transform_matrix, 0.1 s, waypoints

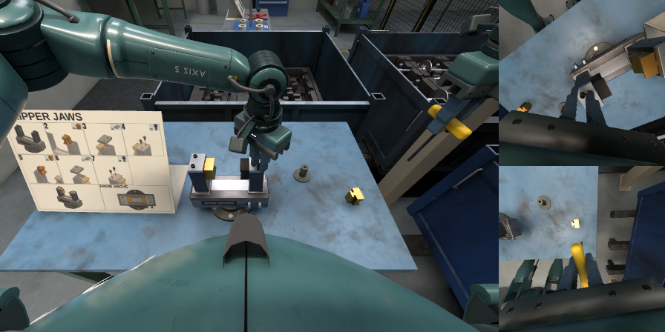R 392 -358 331, 0 0 -100, 18 -98 0, 16. L 409 -28 206, 0 0 -100, 69 72 0, 16. Base. Head -1 51. Camera 106 -1 568, 63 -1 -77, -1 -100 0
right matrix: 0.984 0.177 -0.004 0.392 0.177 -0.984 -0.004 -0.358 -0.005 0.003 -1.000 0.331; gripper: 0.016
left matrix: -0.720 0.694 0.000 0.409 0.694 0.720 0.002 -0.028 0.001 0.002 -1.000 0.206; gripper: 0.016
base: 0.000 0.000 0.000
head: -0.011 0.884

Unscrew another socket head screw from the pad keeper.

right matrix: 0.984 0.177 -0.004 0.393 0.177 -0.984 -0.004 -0.357 -0.005 0.003 -1.000 0.331; gripper: 0.000
left matrix: 0.164 0.986 0.002 0.409 0.986 -0.164 0.001 -0.026 0.002 0.002 -1.000 0.206
head: -0.011 0.871
